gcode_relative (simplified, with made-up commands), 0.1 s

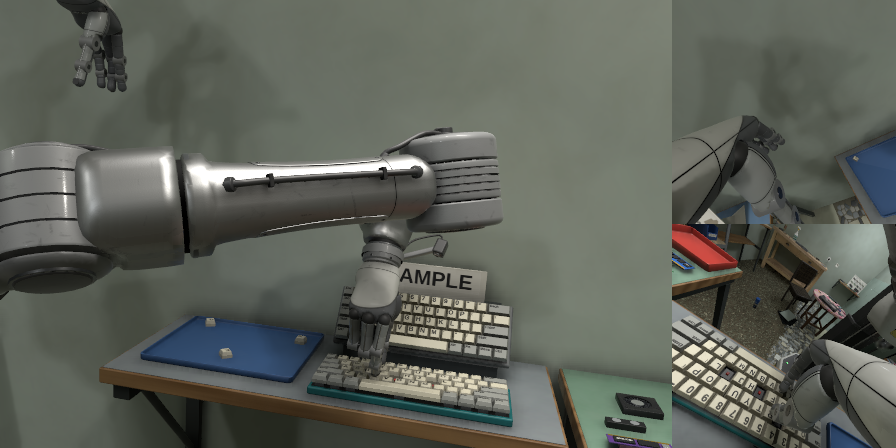R 487 -535 48, 8 -2 -100, -97 23 -8, 10, tips 16 32 134, 17 69 135, 7 47 80, -11 43 71. L 583 -67 442, 0 0 -100, -100 0 0, 104, tips 9 10 133, 25 -112 135, 6 -113 135, -11 -113 131. Base. Camera -398 -496 407, 98 4 -17, 5 -100 6

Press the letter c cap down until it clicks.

T1 G91 G1 X0.0 Y0.0 Z0.0 A0.0 B0.0 C0.0 S10.1
